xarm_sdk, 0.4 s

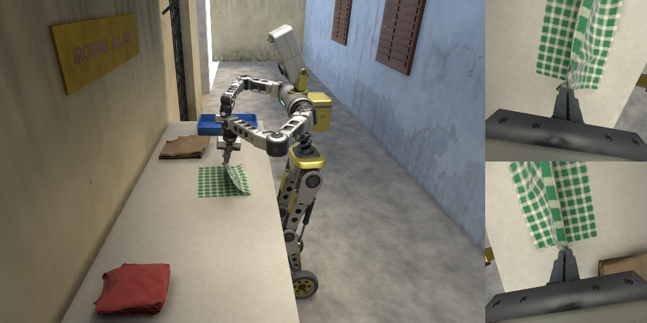R 423 -118 203, 13 17 -98, 99 2 13, 2. L 419 187 204, 13 -17 -98, -99 -1 -13, 2. Base. Camera 467 1630 923, -8 -89 -45, -100 9 -1
right.set_servo_cartesian([422.8, -117.6, 203.5, 172.3, -9.8, 92.2])
right.set_gripper_position(15)
left.set_servo_cartesian([419.5, 186.5, 204.0, -172.2, -9.8, -90.7])
left.set_gripper_position(17)
base.move(0.0, 0.0, 0.0)

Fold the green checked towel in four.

right.set_servo_cartesian([469.9, -119.5, 169.6, 172.0, -9.8, 92.2])
right.set_gripper_position(39)
left.set_servo_cartesian([466.6, 185.2, 169.8, -172.1, -9.8, -90.7])
left.set_gripper_position(0)
base.move(-0.1, 0.0, 0.0)
